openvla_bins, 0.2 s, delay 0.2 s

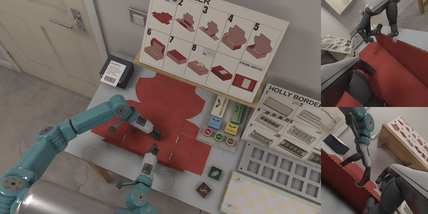R -30 196 1392, 21 -19 96, 30 -92 -25, 27, tips 16 18 106, 16 76 107, 6 44 75. L -66 115 1476, 2 39 92, -94 -30 14, 89, tips 15 6 124, 21 -98 126, 4 -98 125. Base. Camera 2281, 0 -39 -92

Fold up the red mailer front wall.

127 131 129 126 127 128 74 128 128 128 128 128 128 128 128 128 128 128 128 128 128 128 234 128 128 128 128 128 128 128 128 128 128 128 128
